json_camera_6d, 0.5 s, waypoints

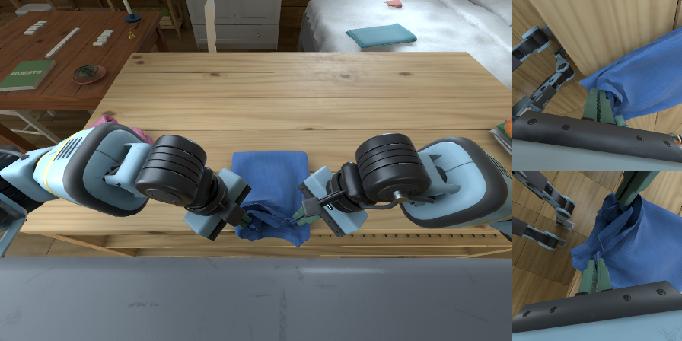R 98 102 418, -37 50 78, -59 -78 22, 5. L -29 106 411, 37 50 78, 58 -78 23, 3. Base. Head 0 58. Camera 1265, 0 -53 -85
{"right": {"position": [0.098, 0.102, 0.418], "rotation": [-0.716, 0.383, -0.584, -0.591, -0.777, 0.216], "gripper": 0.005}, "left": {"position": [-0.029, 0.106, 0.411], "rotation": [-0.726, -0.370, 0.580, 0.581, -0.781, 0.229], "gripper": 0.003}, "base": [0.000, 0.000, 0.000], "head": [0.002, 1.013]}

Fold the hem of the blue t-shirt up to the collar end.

{"right": {"position": [0.101, 0.108, 0.415], "rotation": [-0.759, 0.299, -0.578, -0.536, -0.792, 0.294], "gripper": 0.000}, "left": {"position": [-0.031, 0.111, 0.408], "rotation": [-0.828, -0.187, 0.528, 0.423, -0.827, 0.370], "gripper": 0.000}, "base": [0.000, 0.000, 0.000], "head": [0.002, 1.012]}
